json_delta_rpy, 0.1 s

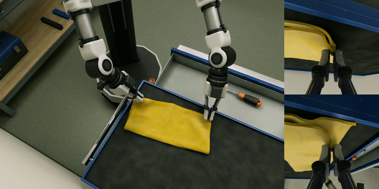R 690 -55 1016, 22 48 -85, -91 41 0, 3. L 837 171 1008, 54 -29 -79, 46 89 -1, 5. Camera 1087 -117 1766, -47 9 -88, 28 96 -5

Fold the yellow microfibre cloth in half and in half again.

{"right": {"position": {"x": 0.4, "y": 0.2, "z": -0.2}, "grip": 0.00}, "left": {"position": {"x": 0.1, "y": 0.5, "z": -4.6}, "grip": 0.07}}
